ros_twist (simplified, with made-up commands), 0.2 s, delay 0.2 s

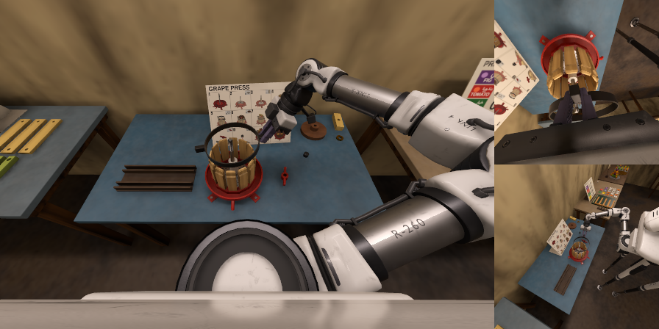R 655 -54 1050, -7 48 -87, -99 -14 0, 16. Base. Head 0 54. Camera 243 0 1466, 58 0 -81, 0 -100 0

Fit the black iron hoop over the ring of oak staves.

twist: {linear: {x: 0.000, y: -0.003, z: -0.043}, angular: {x: 0.00, y: 0.00, z: 0.00}}
gripper: {position: 0.000}
cmd_vel: {linear: {x: 0.000, y: 0.000}, angular: {z: 0.00}}
head: {pan: 0.00, tilt: 0.00}
